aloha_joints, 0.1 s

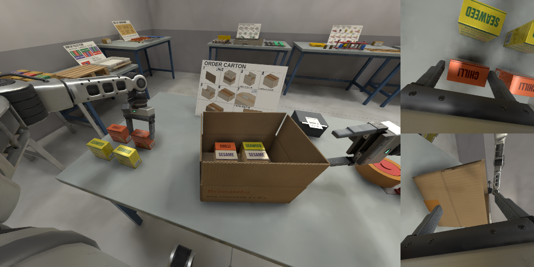R joints 50 45 -34 65 133 -106 5, 455 -235 178, -28 93 -24, -7 23 97, 110. L joints 88 57 -99 75 98 -97 20, 441 392 70, -31 -1 -95, -4 100 0, 90. Torso joints 332. Base. Head 18 42. Camera 119 26 452, 71 23 -67, 31 -95 0
[1.542, 0.995, -1.721, 1.303, 1.708, -1.695, 0.343, 0.82, 0.869, 0.790, -0.593, 1.126, 2.314, -1.844, 0.085, 1.00, 0.332, 0.000, 0.000, 0.000, 0.314, 0.733]

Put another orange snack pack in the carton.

[1.532, 0.995, -1.721, 1.302, 1.704, -1.683, 0.343, 0.82, 0.869, 0.790, -0.593, 1.125, 2.314, -1.845, 0.084, 1.00, 0.332, 0.000, 0.000, 0.000, 0.314, 0.733]
